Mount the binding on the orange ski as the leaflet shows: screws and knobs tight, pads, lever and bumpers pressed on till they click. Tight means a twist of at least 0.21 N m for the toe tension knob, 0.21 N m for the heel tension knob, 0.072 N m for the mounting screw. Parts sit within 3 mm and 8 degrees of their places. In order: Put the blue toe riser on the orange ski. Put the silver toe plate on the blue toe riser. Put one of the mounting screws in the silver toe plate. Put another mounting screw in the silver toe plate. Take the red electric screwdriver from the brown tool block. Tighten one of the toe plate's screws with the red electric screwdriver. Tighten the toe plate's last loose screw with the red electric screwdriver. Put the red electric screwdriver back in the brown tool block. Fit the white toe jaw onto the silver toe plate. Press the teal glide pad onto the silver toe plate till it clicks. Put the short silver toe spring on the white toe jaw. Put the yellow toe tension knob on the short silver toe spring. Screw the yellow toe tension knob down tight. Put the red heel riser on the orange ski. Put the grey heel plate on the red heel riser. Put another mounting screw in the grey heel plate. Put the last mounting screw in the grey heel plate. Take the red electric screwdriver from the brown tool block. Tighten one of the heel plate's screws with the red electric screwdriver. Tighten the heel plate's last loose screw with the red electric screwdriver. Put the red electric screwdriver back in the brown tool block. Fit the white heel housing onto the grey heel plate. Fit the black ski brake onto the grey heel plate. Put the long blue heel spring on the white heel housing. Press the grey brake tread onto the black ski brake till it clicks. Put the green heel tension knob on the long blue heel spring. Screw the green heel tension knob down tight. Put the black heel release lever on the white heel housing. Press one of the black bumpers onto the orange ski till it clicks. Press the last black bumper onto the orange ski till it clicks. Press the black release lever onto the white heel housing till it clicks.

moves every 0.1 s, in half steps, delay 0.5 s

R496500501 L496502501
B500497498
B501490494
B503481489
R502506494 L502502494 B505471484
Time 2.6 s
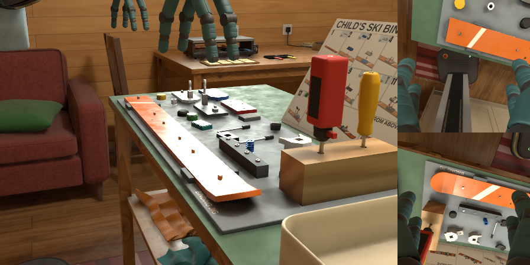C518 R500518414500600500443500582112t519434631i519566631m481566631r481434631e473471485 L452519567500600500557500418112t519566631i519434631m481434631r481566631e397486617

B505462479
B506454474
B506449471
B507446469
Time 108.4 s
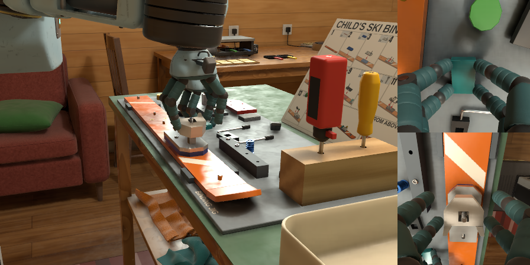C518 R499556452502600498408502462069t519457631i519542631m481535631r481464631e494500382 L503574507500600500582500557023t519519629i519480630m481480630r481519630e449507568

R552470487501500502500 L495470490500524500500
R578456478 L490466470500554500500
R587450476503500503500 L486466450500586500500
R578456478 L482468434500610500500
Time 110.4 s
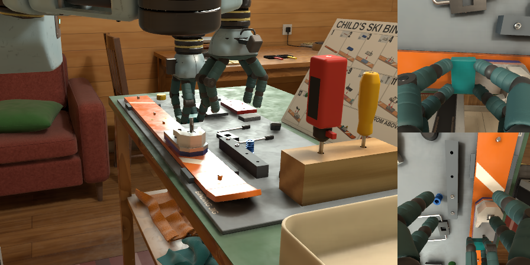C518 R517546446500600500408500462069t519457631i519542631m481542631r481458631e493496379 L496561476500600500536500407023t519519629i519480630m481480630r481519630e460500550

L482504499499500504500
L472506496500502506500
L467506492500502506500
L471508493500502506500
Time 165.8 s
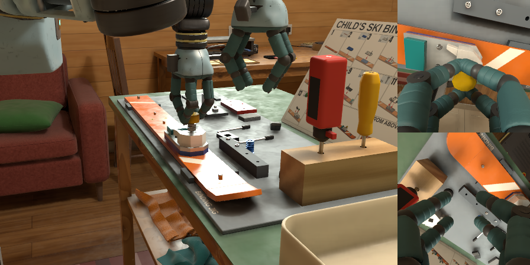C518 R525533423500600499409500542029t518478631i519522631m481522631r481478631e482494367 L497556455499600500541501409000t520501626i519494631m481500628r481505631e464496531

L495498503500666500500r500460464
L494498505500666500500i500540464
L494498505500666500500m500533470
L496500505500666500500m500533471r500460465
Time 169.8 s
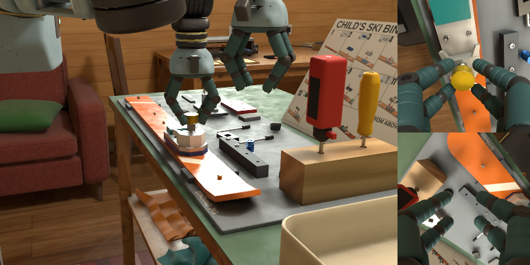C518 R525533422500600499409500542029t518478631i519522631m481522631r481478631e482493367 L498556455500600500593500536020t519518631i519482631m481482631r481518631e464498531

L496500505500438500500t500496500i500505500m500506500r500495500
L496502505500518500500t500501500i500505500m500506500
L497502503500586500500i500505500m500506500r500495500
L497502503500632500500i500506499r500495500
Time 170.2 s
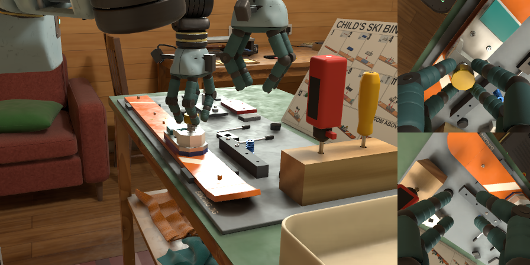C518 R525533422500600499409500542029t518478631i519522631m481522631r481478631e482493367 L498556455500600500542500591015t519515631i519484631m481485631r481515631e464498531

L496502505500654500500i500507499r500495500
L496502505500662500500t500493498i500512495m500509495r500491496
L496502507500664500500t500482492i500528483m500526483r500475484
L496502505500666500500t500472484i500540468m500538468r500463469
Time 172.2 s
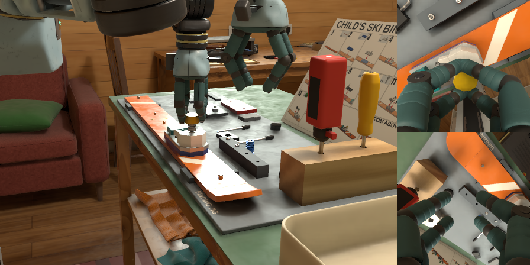C518 R525533423500600499409500542029t518478631i519522631m481522631r481478631e482494367 L498556455499600500465500406000t520503628i519495631m481499630r481506631e464496531

L494500505500666500500t498476482i500540463m500537466r500460465
L494500505500666500500t498485490i500531475m500527478r500469476
L494500506500658500500t498503500i500508493m500503495r500491493
L494500506500616500500t498516503i500490499m500484501r500510499
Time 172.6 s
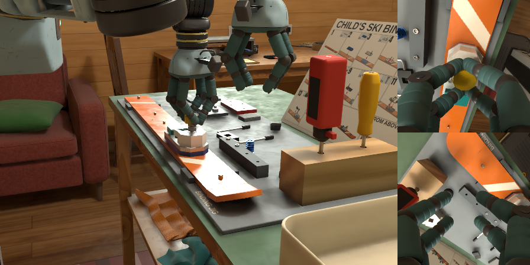C518 R525533422500600499409500542029t518478631i519522631m481522631r481478631e482494367 L498556455500600500409500458000t520504630i519494632m481498630r481506631e464496531

L496500507500568500500t498517504i500488500m500482502r500513501
Lt498517504i500485501m500481503r500515502
Lt499511502i500487501m500485502r500512501
Lt499503501i500495501m500495501r500504501
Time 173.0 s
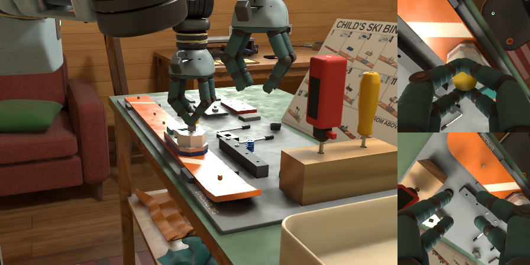C518 R525533422500600500409500542029t518478631i519522631m481522631r481478631e482494367 L498556455500600500410500543000t521501627i519495631m481500629r481506631e464495531

Lt500499500i500500501m500501500
L495502503500492500500t500497500i500502500r500498500
L494502505500452500500
L494502505500404500500
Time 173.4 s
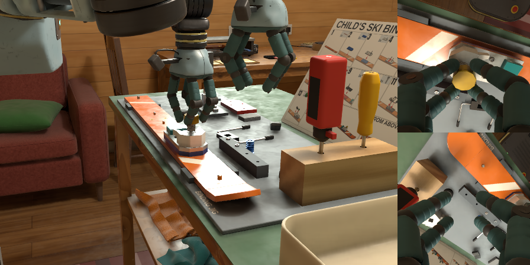C518 R525533422500600499409500542029t518478631i519522631m481522631r481478631e482494367 L498556455500600500442500581015t519517631i519485631m481485630r481515631e464495531

L496502505500366500500i500501500
L496502505500346500500e499510448
L496502505500338500500
L496502505500336500500
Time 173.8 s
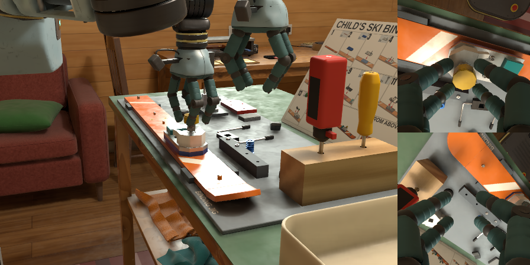C518 R525533422500600499409500542029t518478631i519522631m481522631r481478631e482494367 L498556455500600500442500582022t518519631i519481632m481481631r481519632e464495531

L496502505501334498500
L497500503501334498500
L497500503501334498500
L497502503500334500500
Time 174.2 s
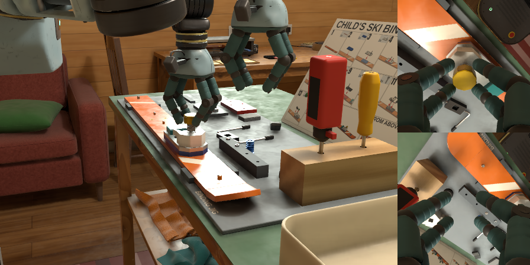C518 R525533422500600499409500542029t518478631i519522631m481522631r481478631e482493367 L498556455499600500403500526020t518518631i519482631m481482631r481518631e464496531

L496502505500334500500
L494502505500334500500
L494502505500334500500
L494502505500336500500
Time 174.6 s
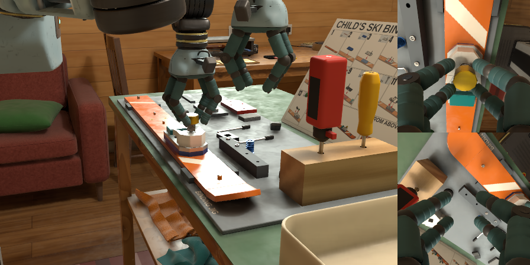C518 R525533422500600499409500542029t518478631i519522631m481522631r481478631e482493367 L498556455500600500413500451020t518518631i519482631m481482631r481518631e464496531

L496502505500336500500e499512448
L496502505500334500500
L496502505502334501500
L496502505502334501500
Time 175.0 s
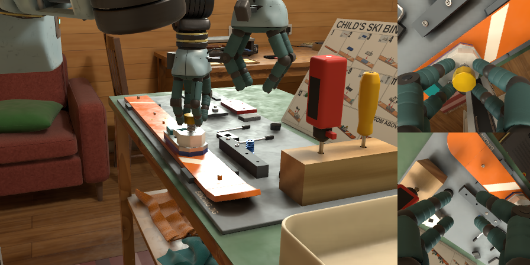C518 R525533422500600499409500542029t518478631i519522631m481522631r481478631e482493367 L498556455500600500483500401020t518518631i519482631m481482631r481518631e464496531

L497502503502334501500
L497502503501334498500
L495502503501334498500
L494502505500334500500
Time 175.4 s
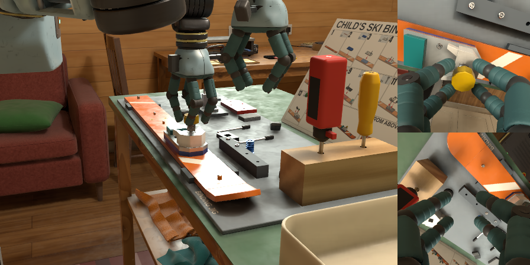C518 R525533422500600499409500542029t518478631i519522631m481522631r481478631e482493367 L498556455500600500565500424020t518518631i519482631m481482631r481518631e464497531

L496502505500334500500
L496502505500336500500t500495500i500506500m500505500r500495500
L496502505500336500500
L496502505500344500500t500494500i500506500m500505500r500495500
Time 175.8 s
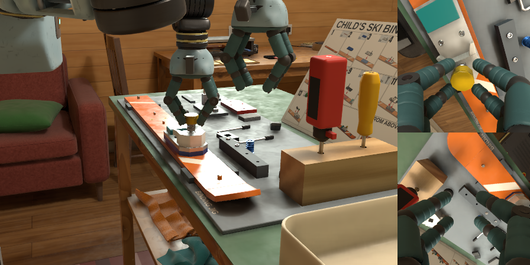C518 R525533422500600499409500542029t518478631i519522631m481522631r481478631e482493367 L498556455500600500599500514020t518518631i519482631m481482631r481518631e464498531

L496502505500384500500t500494500i500506500m500505500r500495500
L496502505500438500500t500497500i500506500m500505500r500495500
L497502503500518500500t500500499i500500499m500505500r500495500
L497502503500586500500m500505500r500495500
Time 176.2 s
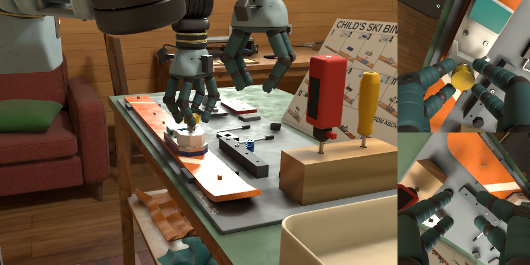C518 R525533422500600499409500542029t518478631i519522631m481522631r481478631e482493367 L498556455500600500561500579018t518517631i519483631m481482631r481518631e464498531

L499502504500632500500m500505500r500495500
L496502505500654500500t500499500i500502499m500501499r500498499
L496502505500662500500t500488495i500519491m500517491r500483490
L496502505500664500500t500477488i500535478m500530478r500468477
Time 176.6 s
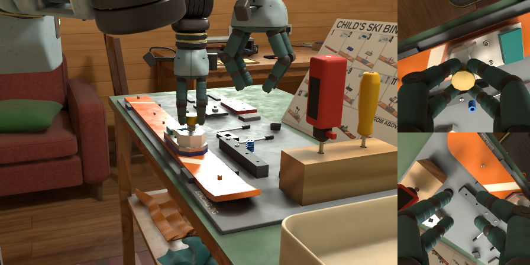C518 R525533423500600499409500542029t518478631i519522631m481522631r481478631e482493367 L497556455500600500497500600005t518511632i519489632m481489631r481512631e464499531

L496500505500666500500t500472481i500543466m500539466r500460465
L496500505498666499500t499477484i500538469m500537468r500462467
L496498505500666500500t499480487
L496496505500666500500t498482488i500536470m500534471r500463468
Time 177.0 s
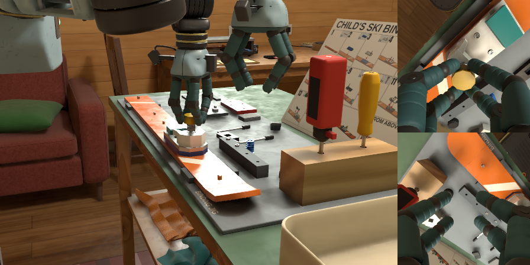C518 R525533422500600499409500542029t518478631i519522631m481522631r481478631e482493367 L498556455500600500549500587008t519512631i519487631m481493631r481508632e464498531

L496498505500666500500i500536469e501500442
L496498505500666500500
L497498503500666500500
L497498503498666499500i500537468r500462467
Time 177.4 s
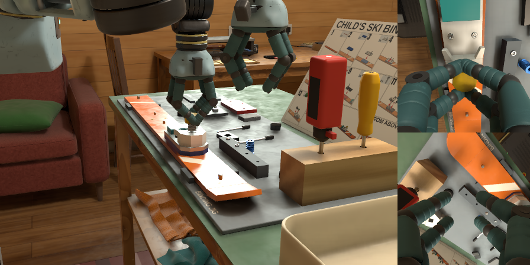C518 R525533422500600499409500542029t518478631i519522631m481522631r481478631e482493367 L498557455500600500598500517000t520501626i519496629m481498628r481504629e464497531

L497498503498666499500
L497498503498666499500r500461466
L497498503498666499500
L497498503500666500500
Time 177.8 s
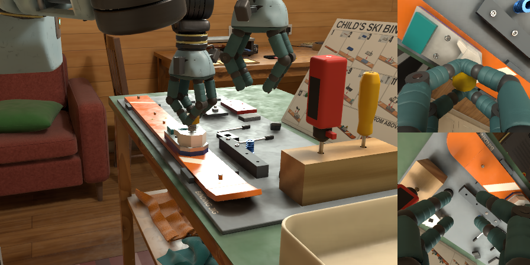C518 R525533422500600499409500542029t518478631i519522631m481522631r481478631e482493367 L497557455499600500576501435000t520501626i519495630m481499628r481505630e464497531

L497498503500666500500t498506506i500498501m500496504r500501501
L496498505500666500500
L496498505498666499500t498505505
L494500505500666500500t498499500i500509497m500507497r500490496
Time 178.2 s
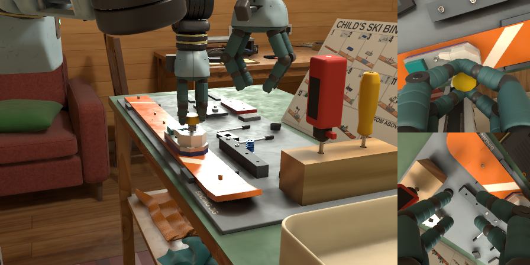C518 R525533423500600499409500542029t518478631i519522631m481522631r481478631e482493367 L498557455499600500486500401000t520501625i519494630m481500627r481505630e464496531

L494502505500666500500t498486492i500527484m500524484r500472483
L494502505500666500500t499481488i500533477m500530477r500466476
L494502505500666500500t499489493i500523486m500520486r500477485
L494500506500658500500t499505500i500503496m500500497r500497495
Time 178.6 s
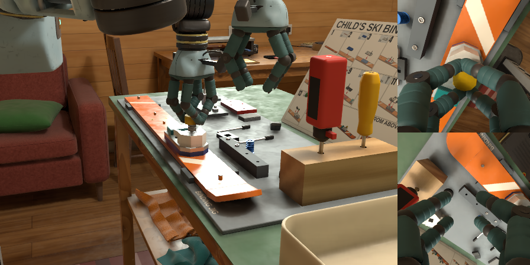C518 R525533422500600499409500542029t518478631i519522631m481522631r481478631e482493367 L498557455500600500421500439000t520503629i519493630m481498630r481506631e464496531

L494500506500616500500t499516503i500489500m500484501r500511499
L496500507500568500500t499518503i500486501m500482502r500514500
L496498505500530500500t498518503i500486501m500481502r500515501
Lt498509501i500489501m500485501r500510501
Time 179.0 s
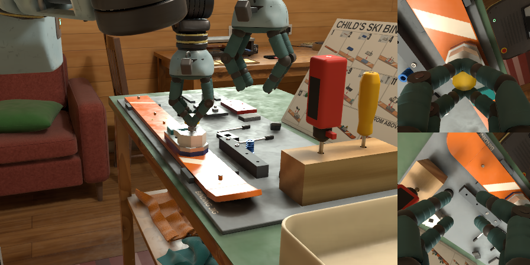C518 R525533422500600499409500542029t518478631i519522631m481522631r481478631e482493367 L498557455500600500403500523000t520501628i519495630m481499630r481505631e464495531

Lt499501501i500497501m500495501r500503501
Lt500498500i500501500m500501500
Lt500497500r500498500
Lm500503500
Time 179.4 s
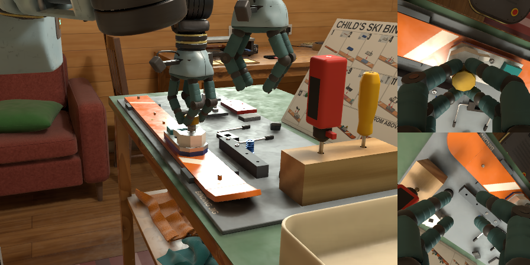C518 R525533422500600499409500542029t518478631i519522631m481522631r481478631e482493367 L497556455500600500441500581013t520515631i519486631m481487630r481514630e464495531

Lr500499500
hold
hold
hold
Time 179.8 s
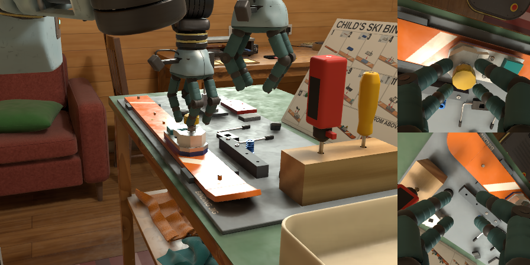C518 R525533422500600499409500542029t518478631i519522631m481522631r481478631e482493367 L498556455500600500443500582023t519520632i519480631m481479631r481520631e464495531

L494502505500452500500
L494500505500402500500
L496500505500360500500e500508446
L496502505500344500500
L496502505501338498500
L496502505501336498500
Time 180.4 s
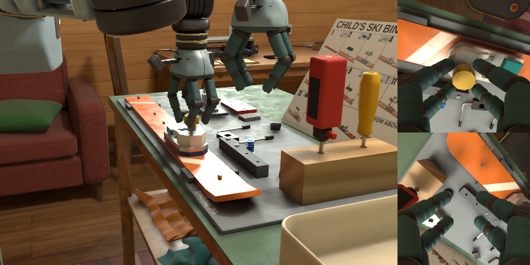C518 R525533422500600499409500542029t518478631i519522631m481522631r481478631e482493367 L498556455500600500442500582020t518518631i519481631m481482631r481518631e464495531

L496502505501334498500
L494502505500334500500
L494502505500334500500
L496502505500334500500e500508446
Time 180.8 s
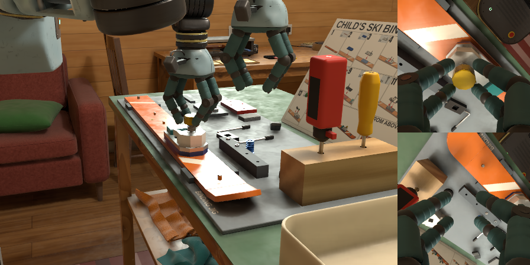C518 R525533422500600499409500542029t518478631i519522631m481522631r481478631e482493367 L498556455499600500407499536020t518518631i519481631m481482631r481518631e464495531

L496502505501334498500
L496502505501334498500
L494502505501334498500
L496502505501334498500
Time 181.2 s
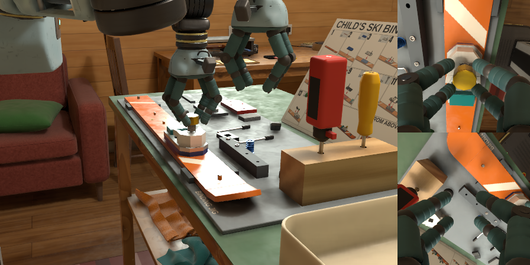C518 R525533422500600499409500542029t518478631i519522631m481522631r481478631e482493367 L498556455499600500419500441020t518518631i519482631m481482631r481518631e464496531

L496502505500336500500
L497502503500336500500
L497502503500334500500e499514443
L497502503500334500500
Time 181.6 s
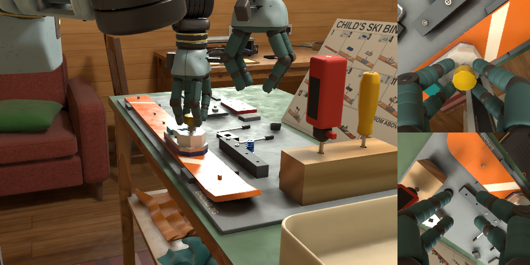C518 R525533422500600499409500542029t518478631i519522631m481522631r481478631e482493367 L498556455500600500494500400020t518518631i519482631m481482631r481518631e464496531

L494502505500334500500
L494502505500334500500
L494502505500334500500
L496502505500334500500
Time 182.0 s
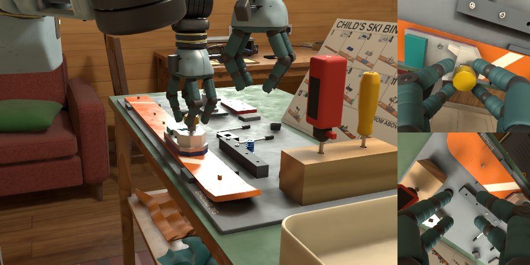C518 R525533422500600499409500542029t518478631i519522631m481522631r481478631e482493367 L498556455500600500565500424020t518518631i519482631m481482631r481518631e464496531

L496502505500334500500
L496502505500334500500t500495500i500505500m500505500r500495500
L497500503500336500500
L497500503500344500500t500494500m500505500r500495500
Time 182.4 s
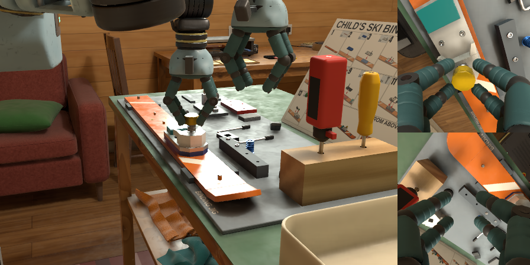C518 R525533422500600499409500542029t518478631i519522631m481522631r481478631e482492366 L497556455500600500599500514020t518518631i519482631m481482631r481518631e464498531

L496502505500384500500t500494500i500505500m500505500r500495500
L496502505500440500500t500494500i500505500m500505500r500495500
L496502505500518500500t500500499i500505500m500505500r500495500
L496502505500586500500i500505500m500505500r500495500
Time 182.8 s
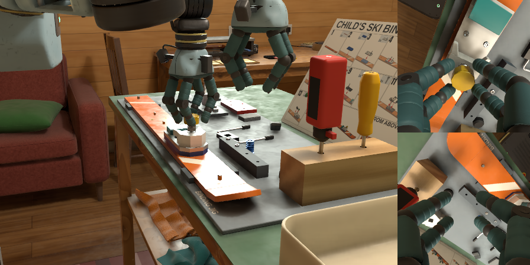C518 R525533422500600499409500542029t518478631i519522631m481522631r481478631e482492366 L497556455500600500561500580019t518517631i519482631m481482631r481518631e464499531

L496502505500632500500i500506500m500505500r500495500
L496502505500654500500i500506500m500505500r500495500
L496502505500662500500t500496498i500509496m500508496r500492496
L496502505500664500500t500484493i500526485m500525485r500475485
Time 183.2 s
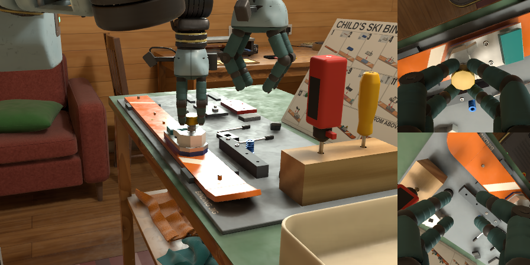C518 R525533422500600499409500542029t518478631i519522631m481522631r481478631e482492366 L498556455500600500497500600006t518510632i519488631m481488631r481512631e464500531

L496502505500666500500t500474485i500538470m500538470r500462470
L496502505500666500500t500474483i500540465m500540465r500460465
L496498505500666500500t499477485i500537467m500536468r500462466
L496498505500666500500t498480487
